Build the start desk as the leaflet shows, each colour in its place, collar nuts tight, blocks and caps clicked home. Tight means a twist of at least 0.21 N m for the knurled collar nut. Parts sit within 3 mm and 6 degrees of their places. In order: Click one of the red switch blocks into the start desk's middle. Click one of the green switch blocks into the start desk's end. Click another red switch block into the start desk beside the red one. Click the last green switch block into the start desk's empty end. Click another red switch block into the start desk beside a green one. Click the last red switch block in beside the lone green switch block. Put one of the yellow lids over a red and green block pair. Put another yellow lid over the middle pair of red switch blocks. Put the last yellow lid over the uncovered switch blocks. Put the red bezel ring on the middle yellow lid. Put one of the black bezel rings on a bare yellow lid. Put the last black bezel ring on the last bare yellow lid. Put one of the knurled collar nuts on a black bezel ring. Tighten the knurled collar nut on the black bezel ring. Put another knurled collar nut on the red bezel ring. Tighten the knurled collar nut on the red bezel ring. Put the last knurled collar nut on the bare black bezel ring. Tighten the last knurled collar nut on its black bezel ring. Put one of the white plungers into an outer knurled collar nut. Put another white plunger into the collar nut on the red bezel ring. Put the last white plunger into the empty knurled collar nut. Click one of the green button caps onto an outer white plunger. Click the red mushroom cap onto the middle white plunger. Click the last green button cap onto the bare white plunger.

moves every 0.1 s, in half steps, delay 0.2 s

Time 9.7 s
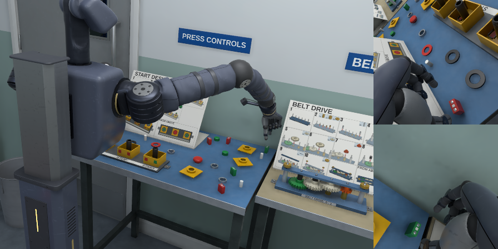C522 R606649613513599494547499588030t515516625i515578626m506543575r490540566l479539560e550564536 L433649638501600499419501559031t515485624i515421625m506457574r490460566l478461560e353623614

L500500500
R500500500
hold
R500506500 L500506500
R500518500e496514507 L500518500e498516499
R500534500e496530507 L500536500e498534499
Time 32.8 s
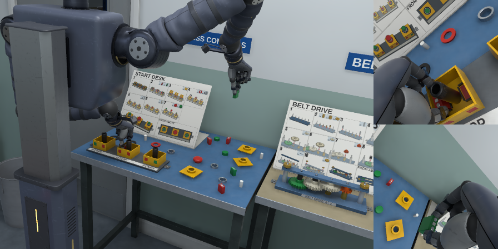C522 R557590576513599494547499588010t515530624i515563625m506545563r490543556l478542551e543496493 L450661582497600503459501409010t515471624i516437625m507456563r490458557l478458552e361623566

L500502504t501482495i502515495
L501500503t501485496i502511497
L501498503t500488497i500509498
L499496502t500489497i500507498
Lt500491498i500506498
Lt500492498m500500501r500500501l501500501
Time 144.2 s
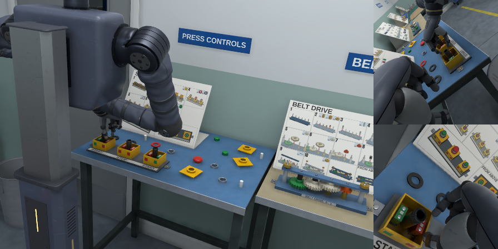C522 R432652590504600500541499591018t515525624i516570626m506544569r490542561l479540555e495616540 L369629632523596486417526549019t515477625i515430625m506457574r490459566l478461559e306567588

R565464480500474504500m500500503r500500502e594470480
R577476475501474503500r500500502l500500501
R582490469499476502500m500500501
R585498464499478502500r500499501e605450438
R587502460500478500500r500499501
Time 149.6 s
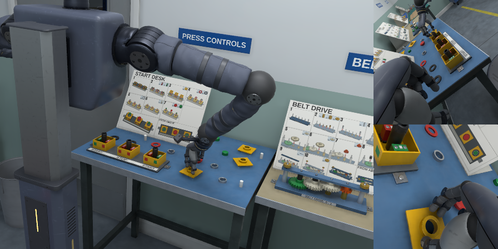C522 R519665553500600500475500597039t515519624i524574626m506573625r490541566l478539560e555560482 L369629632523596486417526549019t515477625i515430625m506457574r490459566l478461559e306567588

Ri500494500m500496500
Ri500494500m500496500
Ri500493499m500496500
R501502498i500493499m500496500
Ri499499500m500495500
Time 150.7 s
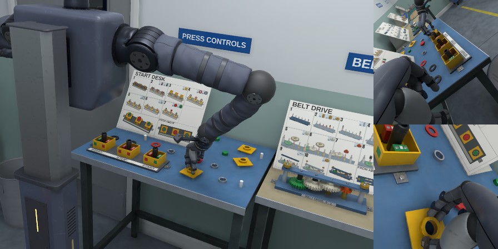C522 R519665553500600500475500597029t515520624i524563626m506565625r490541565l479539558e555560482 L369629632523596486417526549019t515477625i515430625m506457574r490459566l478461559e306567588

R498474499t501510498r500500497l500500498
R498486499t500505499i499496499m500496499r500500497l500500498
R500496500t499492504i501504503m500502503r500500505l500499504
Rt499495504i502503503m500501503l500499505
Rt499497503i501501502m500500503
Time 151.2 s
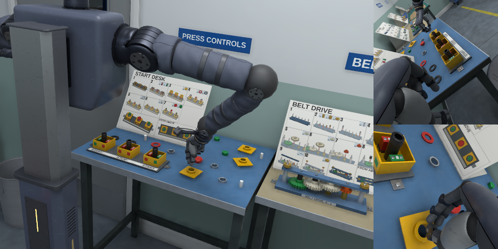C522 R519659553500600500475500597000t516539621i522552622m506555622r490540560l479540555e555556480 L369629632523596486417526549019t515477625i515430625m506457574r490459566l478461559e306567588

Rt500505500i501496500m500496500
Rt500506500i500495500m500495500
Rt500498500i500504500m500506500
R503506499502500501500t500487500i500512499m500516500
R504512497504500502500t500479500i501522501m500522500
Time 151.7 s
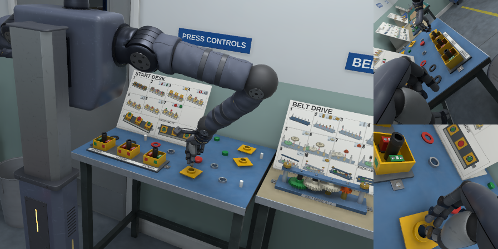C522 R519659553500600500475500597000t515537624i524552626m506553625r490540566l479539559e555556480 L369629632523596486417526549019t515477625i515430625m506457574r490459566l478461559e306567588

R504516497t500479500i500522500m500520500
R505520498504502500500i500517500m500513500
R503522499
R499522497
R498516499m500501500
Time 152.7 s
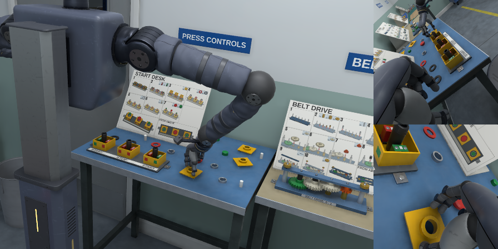C522 R519665552499600503476497597054t515512624i524581625m506581625r490541566l479539559e555560481 L369629632523596486417526549019t515477625i515430625m506457574r490459566l478461559e306567588

Rt501505500i499495500m500495500
hold
Ri500495500m500495500
Rt501505500i500495500m500495500
Ri500495500m500495500
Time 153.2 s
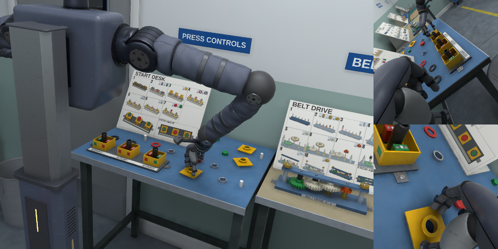C522 R519665552499600503476497597049t514514624i523577625m506577625r490541566l479539559e555560481 L369629632523596486417526549019t515477625i515430625m506457574r490459566l478461559e306567588

Rt501500500i500495500m500495500
Ri500495500m500495500
Ri500495500m500495500
Ri500495500m500495500
R501506503i500495500m500495500
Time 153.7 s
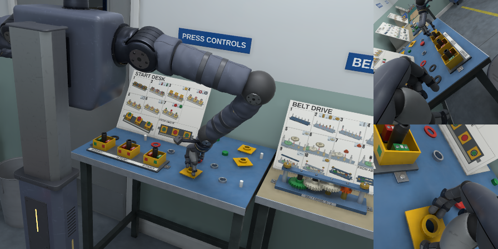C522 R519665552499600503476497597042t515513624i524570625m506570625r490541566l479539559e555560481 L369629632523596486417526549019t515477625i515430625m506457574r490459566l478461559e306567588

Rt500502501i500499500m500499500
Rt501509500i500497499m500497499r500500499l500500499
Rt501516499i499494498m500495498r500500497l500500498
Rt502521497i499492497m500492496l501500497
Rr500500497
R502504501t501511498i499495499m499495498
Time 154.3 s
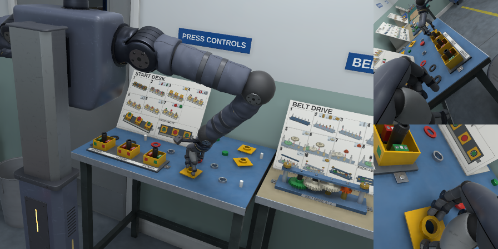C522 R519665552499600503476497597032t515518624i524565625m506566625r490541564l479539558e555560481 L369629632523596486417526549019t515477625i515430625m506457574r490459566l478461559e306567588

R502500501t500504500i499503500m500503500r500500501l500500501
R503498504496500498500t500497501i500511501m500510501r500500502l500500502
R503500504488500498500t500494500i500513500m500512500r500500502
R498500504486498497500t500493500i500510500m500510500r500500502l500500502e507494524
R497502501t500496500i500506500m500505500
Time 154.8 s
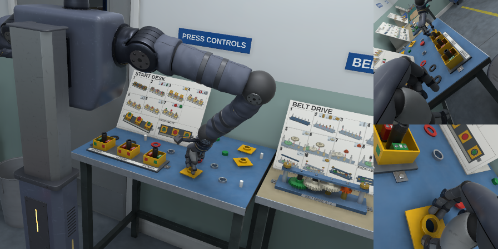C522 R520665552500600500476500597037t515520624i524572625m506572625r490540564l479539558e555560481 L370629632523596486417526549019t515477625i515430625m506457574r490459566l478461559e306567588

R500504500i500504500m500503500
Rm500501500
Ri501503500
Rm500500501
Ri501502501
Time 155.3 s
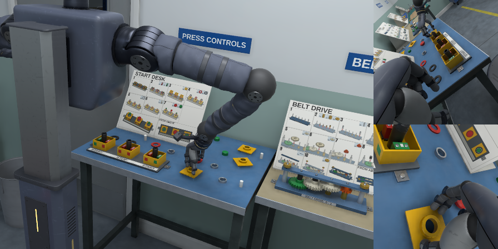C522 R519665553501600496475504597049t515515624i523578625m506579625r490540566l479539559e556559484 L369629632523596486417526549019t515477625i515430625m506457574r490459566l478461559e306567588

Rt500505500i500496501m500496501
Rm500495500
Rt500505500i500495500m500495500
Rt500504500i500494500m500495500
Rt500504500i500494500m500495500
Rt500499500i500493500m500495500
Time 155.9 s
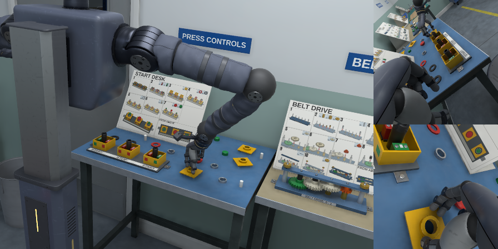C522 R519665553501600496475504597041t515519624i524577626m506574625r490540566l479539559e556559484 L369629632523596486417526549019t515477625i515430625m506457574r490459566l478461559e306567588

Ri500499499m500495500
Rm500495500
Rm500495500
Rt500504499i499498500m500499499
Rt500510498i499494499m500496498r500500498l500500498
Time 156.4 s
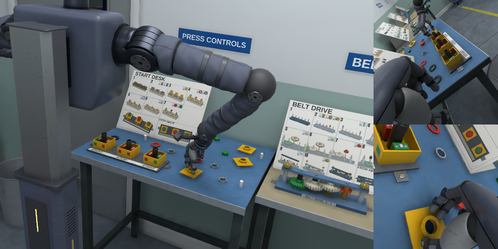C522 R519665553501600496475504597036t515519624i524573625m506566625r490540566l479539559e556559484 L369629632523596486417526549019t515477625i515430625m506457574r490459566l478461559e306567588

R502502496t500508499i499496500m500498499l500500499
R502500496t500501500i500503500m500505500r500500499
R501494498t500492501i500511501m500513500r500500501l500500501
R498490499504500502500t500489501i501512501m500514500r500500502
R499488497508500502500i500508500l500500501
R501488494508500502500t500495500
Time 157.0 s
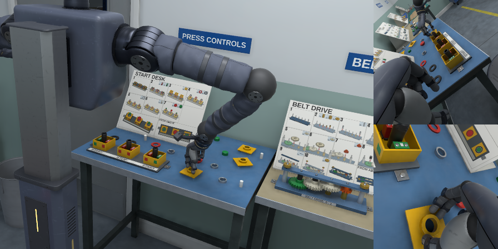C522 R520665552501600495476505597038t515521624i523574625m506572625r490540564l479539558e556559484 L370629632523596486417526549019t515477625i515430625m506457574r490459566l478461559e306567588

R502488496
hold
hold
hold
hold
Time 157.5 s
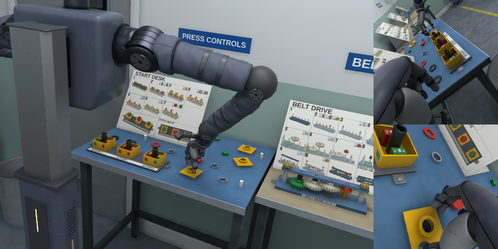C522 R520662552500600500475500597056t515511625i523582625m506582625r490540566l479539559e555557481 L369629632523596486417526549019t515477625i515430625m506457574r490459566l478461559e306567588

hold
Rt500497500i499503501m500496499
Rt500490501i497511502m499482489
Rt500483500i495517500m499468472
Rt500481498i494518497m500469461
Ri495511497m502482464
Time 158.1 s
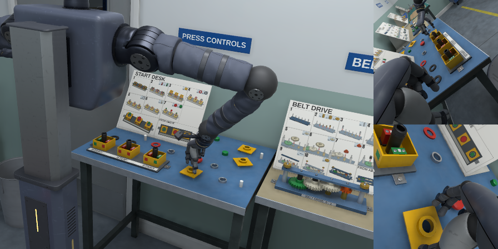C522 R520662552500600500475500597060t515504625i521591627m505568618r490540566l479539559e555557481 L369629632523596486417526549019t515477625i515430625m506457574r490459566l478461559e306567588

Rt500493498m501494479
Rm500499491
Rm500500497
hold
hold
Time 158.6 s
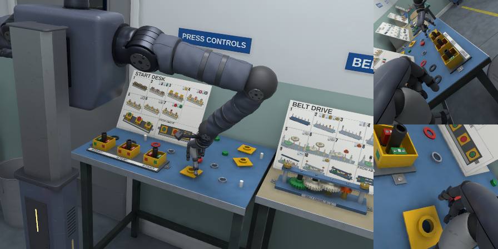C522 R520662552500600500475500597072t515488623i516605624m506543575r490540566l479539559e555557481 L369629632523596486417526549019t515477625i515430625m506457574r490459566l478461559e306567588

hold
Rt500512502i499488502
Rt500516501i499482498
Rt500516497i500485496
Rt500512491i501488486
Rt501512483i501490485
Rt501508488i500497493
Rt500504492i500498496
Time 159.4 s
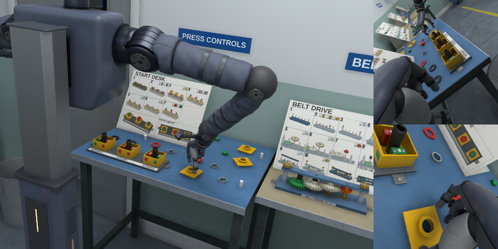C522 R520662552500600500475500597042t515507620i515584619m506543575r490540566l479539559e555557481 L369629632523596486417526549019t515477625i515430625m506457574r490459566l478461559e306567588

Rt499501500i500499500m500500499
Rt499500500i500499498
Rt500502500i500498500
Rt501506498i501495499m500500498r500500498l500501498
Rt500500499i500500499m500500501r499500500l501500500
Rt500499499m500500501r500500501l500500501
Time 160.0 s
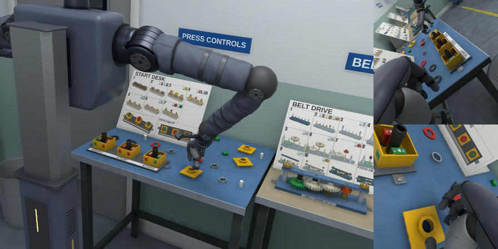C522 R520662552500600500475500597029t516516608i516577609m506543574r490540566l479539559e555557481 L369629632523596486417526549019t515477625i515430625m506457574r490459566l478461559e306567588

Rr500500501
hold
hold
R502508501
R502516501
R502522501
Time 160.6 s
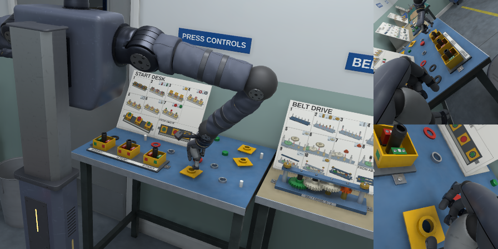C522 R520662552500600500475500597029t516516607i516578608m506543574r490540566l478539560e555557481 L369629632523596486417526549019t515477625i515430625m506457574r490459566l478461559e306567588

R500524500502500501500
R500524500
R500520500
R502514501
R501510503
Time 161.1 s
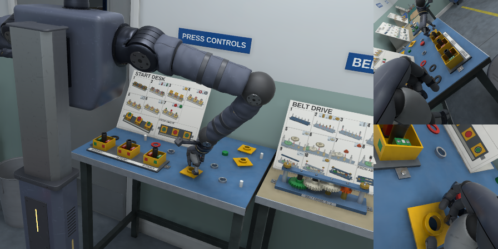C522 R520668552499600501475499597029t516516607i516578608m506543574r490540566l478539560e555561483 L369629632523596486417526549019t515477625i515430625m506457574r490459566l478461559e306567588

R500506500
hold
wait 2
Rt501506500i501495500
hold
Ri501495500
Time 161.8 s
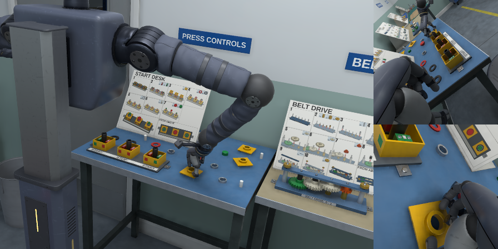C522 R520670552500600501475499597029t516517607i516578607m506543574r490540566l478539560e555563483 L369629632523596486417526549019t515477625i515430625m506457574r490459566l478461559e306567588

Rt500498500i500495500
Rt500498500i500499500
Rt500501499i500498499m500500498r500500498l501500498
Rt500505499i500496499m500500497r500500497
Rt500507498i501494498m500500497r500500497l501500497
R500498500i501495499m500500497r500500497
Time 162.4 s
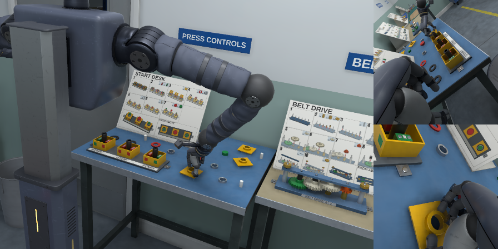C522 R520670552500600501475499597022t517520606i517571607m506544574r490540566l479539559e555563483 L369629632523596486417526549019t515477625i515430625m506457574r490459566l478461559e306567588

Rt501504500m500500497r500500497l500500497
Rm500500497r500500497
Rm500500497r500500497l500501498
Rt500505499i500495499m500500497r500501497l500501498
hold
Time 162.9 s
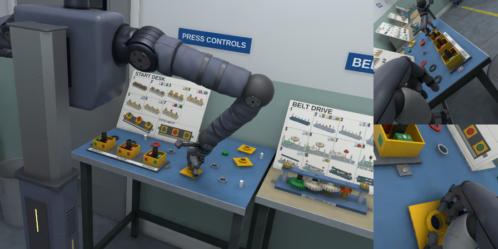C522 R520670552500600501475499597018t517523606i517569607m506544569r490540561l479539555e555563483 L369629632523596486417526549019t515477625i515430625m506457574r490459566l478461559e306567588

Rm500500497r500501498l500501498
hold
R500498500
R500494500m500501499r500501499l500501499
R500488500
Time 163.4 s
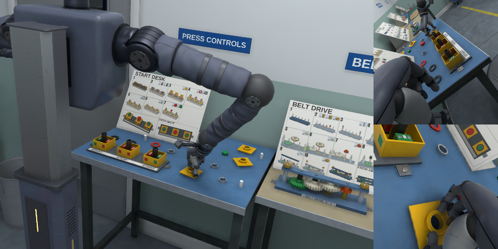C522 R520670552500600501475499597018t517523607i517569607m506544564r490541557l479541552e555563483 L369629632523596486417526549019t515477625i515430625m506457574r490459566l478461559e306567588

R500484500
R500482500m500501499r499501499
R500482500
R500484500
R500486500
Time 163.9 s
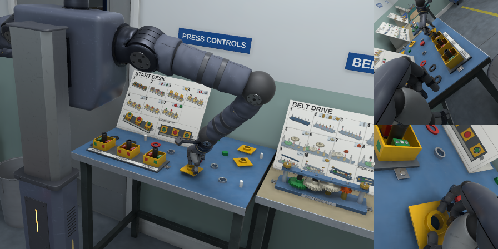C522 R520667552500600501475499597019t517523607i517569607m506545563r490542556l478542551e555560483 L369629632523596486417526549019t515477625i515430625m506457574r490459566l478461559e306567588

R500490500
hold
R500498500
hold
hold
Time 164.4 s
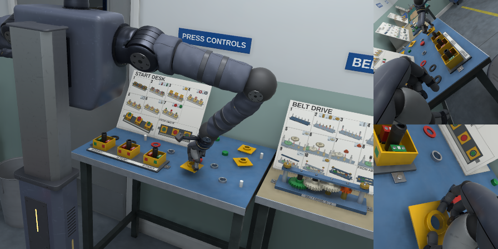C522 R520664552500600501475499597019t517523607i517569607m506545562r490543556l478542551e555558482 L369629632523596486417526549019t515477625i515430625m506457574r490459566l478461559e306567588

R494482503
R485464508
R471450512
R460444515
R444450520
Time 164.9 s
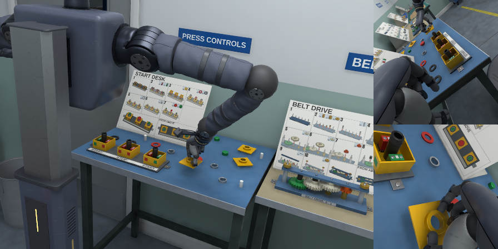C522 R518658554500600501475499597019t517523607i517569607m506545562r490543556l478542551e555556481 L370629632523596486417526549019t515477625i515430625m506457574r490459566l478461559e306567588

R430460526
R422474531
R420484535500498500500
R415494536500496500500e498562567
R411498539500496500500
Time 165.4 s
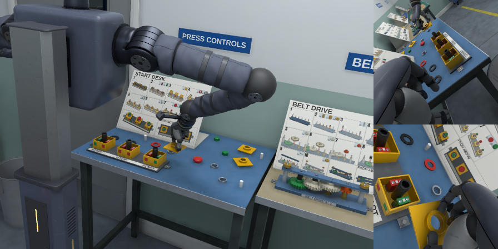C522 R500647560500600501475499597019t517524607i517569607m506545562r490543556l478542551e556559485 L369629632523596486417526549019t515477625i515430625m506457574r490459566l478461559e306567588

R413500540500496500500
R414500538500494500500
R411498539500494500500
R409498540500496500500e458562588
R411500539500496500500
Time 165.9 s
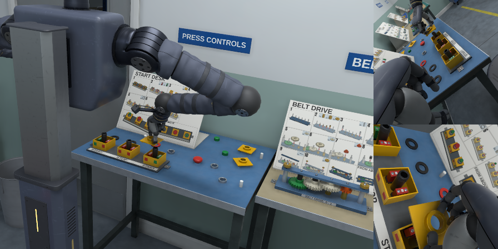C522 R476647571500600500471500596019t517524607i517569607m506545562r490543556l478542551e552578505 L369629632523596486417526549019t515477625i515430625m506457574r490459566l478461559e306568588

R416500539500494500500
R416502539502494501500
R416502539502496501500e439540576
R419502536500496500500
R423500534500496500500t500505498i501494498
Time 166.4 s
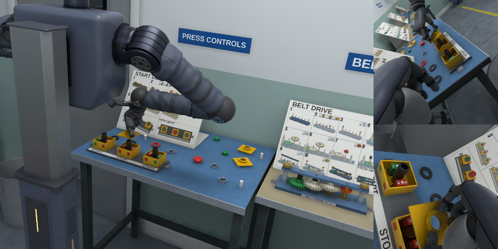C522 R452647582499600501466499594019t517524607i517569607m506545562r490543556l478542551e538594527 L369629632523596486417526549019t515477625i515430625m506457574r490459566l478461559e306567588

R429502530500496500500i501495498
R439506524
R453508520
R461510518t500504498e467508523
R472512515
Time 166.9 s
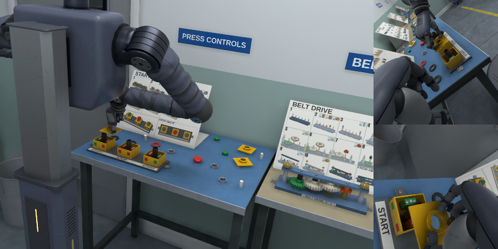C522 R433648590500600500463500593019t517524607i517569607m506545562r490543556l478542551e521601543 L369629632523596486417526549019t515477625i515430625m506457574r490459566l478461559e306567588

R478512511
R486512506
R495510502
hold
hold
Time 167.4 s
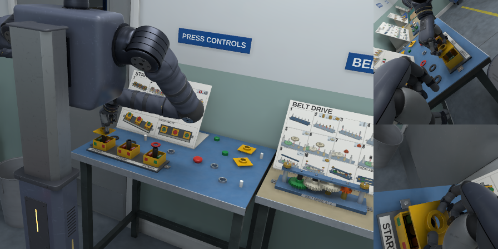C522 R426652593500600500464500593019t517524606i517569607m506545562r490543556l478542551e514603547 L369629632523596486417526549019t515477625i515430625m506457574r490459566l478461559e306567588

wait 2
R500502500501500503500
R499504502
R499506502
R499508502
R500510500
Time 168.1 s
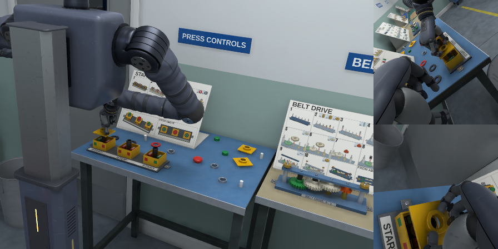C522 R426653594498600501464499593019t517524606i517569607m506545562r490543556l478542551e514604547 L369629632523596486417526549019t515477625i515430625m506457574r490459566l478461559e306567588

R500510500
R500510500
R501510498
R501512498t500505498i501494498
R500514500t500504499i501494499
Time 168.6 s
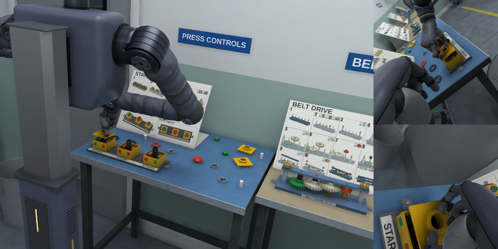C522 R426655594498600501464499593019t517524606i517569607m506545562r490543556l478542551e513605546 L369629632523596486417526549019t515477625i515430625m506457574r490459566l478461559e306567588

R500514500
R500514500
R500512500
R500508500
R501504498
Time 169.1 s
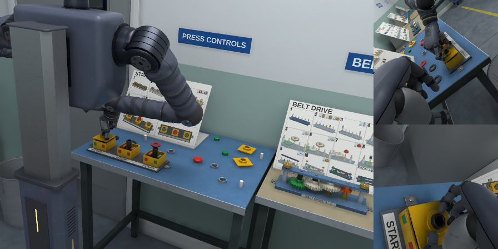C522 R426659594498600501464499593018t517524607i517569608m506545562r490543556l478542551e513606545 L369629632523596486417526549019t515477625i515430625m506457574r490459566l478461559e306567588

hold
hold
hold
R500498500t500502499i500497499
R500496500t499500500i500499500
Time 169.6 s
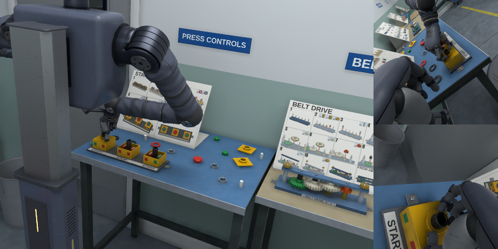C522 R426660594498600501464499593019t517524607i517569608m506545562r490543556l478542551e513606544 L369629632523596486417526549019t515477625i515430625m506457574r490459566l478461559e306567588

R500492500t500498500i500501500
R500486500t500497500i500503500
R503474499t500496501i500504500
R508464498t499494500i499507499m500499503r500499502l500499501e511486513
R523460492500502500500m500498507r501497503l501498505
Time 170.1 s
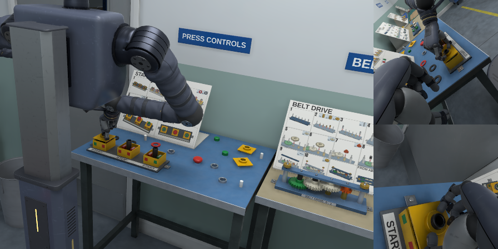C522 R426658594498600501464499593022t516521607i517571608m506545562r490543556l478542551e513606544 L369629632523596486417526549019t515477625i515430625m506457574r490459566l478461559e306567588

R541460483499504497500m500498507r500498506l500499503
R564466473499506497500m500499507r500499504l501498503
R582476469498508499500m500500505l501498503e568472457
R591486469500510500500r500500502
R594492473500512500500r500500502l500500502
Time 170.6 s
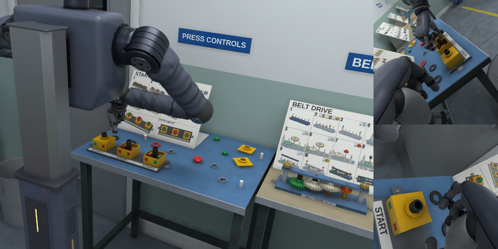C522 R438648589500600501467499594029t516516607i516578607m506543571r490540562l479539555e522602542 L369629632523596486417527549019t515477625i515430625m506457574r490459566l478461559e306567588

R595498474498514499500m500500501r500500502e566464435
R595500475498516499500r500500502l500500501
R595500475500516500500r500500502l500500502
R595502474500516500500e551450425
R596502472500516500500
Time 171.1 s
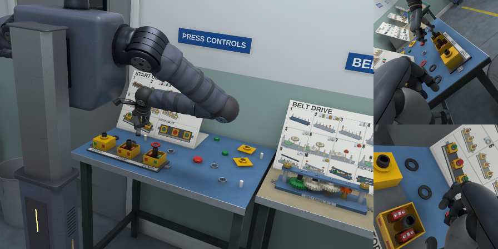C522 R464646582499600500480500598030t516516607i516578607m506543574r490540565l479539558e541592525 L369629632523596486417526549019t515477625i515430625m506457574r490459566l478461559e306568588

R595500474500516500500
R595500474500516500500
R595500478500516500500
R594502484498516499500
R596504494500516500500
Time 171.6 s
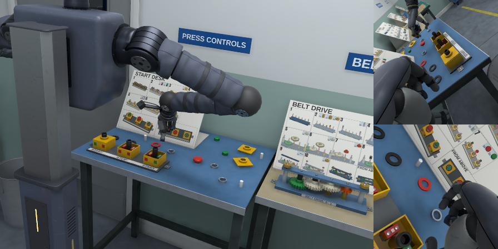C522 R490646575499600501495499600030t516516607i516578607m506543574r490540566l478539560e552577504 L369629632523596486417526549019t515477625i515430625m506457574r490459566l478461559e306567588

R598506500501516498500
R598508502500518500500
R600510503500518500500
R602510504500518500500
R602510504500518500500
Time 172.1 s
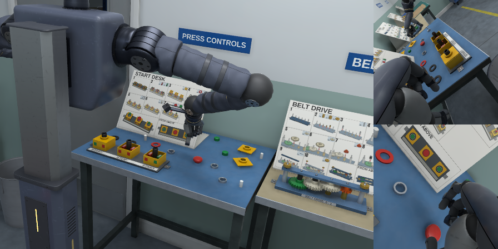C522 R517648574499600500511500599030t516516607i516578607m506543574r490540566l478539560e556564491 L369629632523596486417526549019t515477625i515430625m506457574r490459566l478461559e306567588

R601510506500518500500e503478495
R601508506501518498500
R601506506501516498500
R600510508500516500500
R597514513500516500500
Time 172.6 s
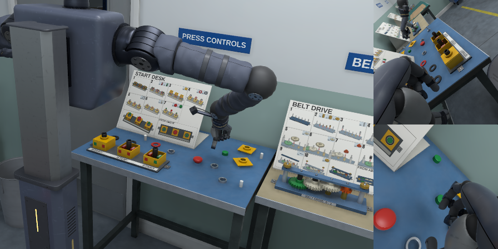C522 R545651575500600501527499596030t516516607i516578607m506543574r490540566l478539560e557558487 L369629632523596486417526549019t515477625i515430625m506457574r490459566l478461559e306567588

R591520521498516499500
R584526524499514497500
R567530522501512498500
R549532515501508498500
R526528507501504498500
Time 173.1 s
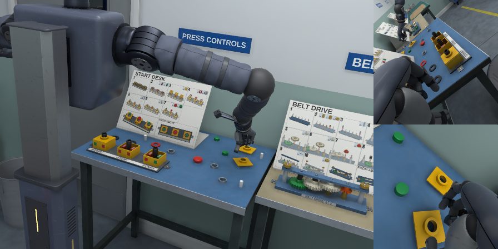C522 R570656580500600500541500591030t516516607i516578607m506543574r490540566l478539560e557561492 L370629632523596486417526549019t515477625i515430625m506457574r490459566l478461559e306567588

R510522503500502500500
R502512501
hold
hold
R500506496
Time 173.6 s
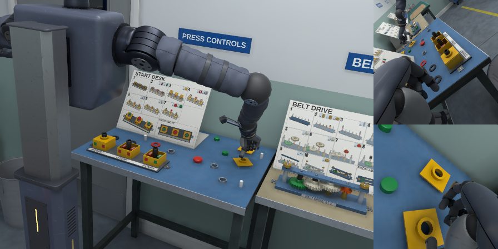C522 R575662582500600500544500590030t516516607i516578607m506543574r490540566l478539560e556565497 L369629632523596486417526549019t515477625i515430625m506457574r490459566l478461559e306567588

R501516494
R500522496
R501524498
R501524498
R500520500
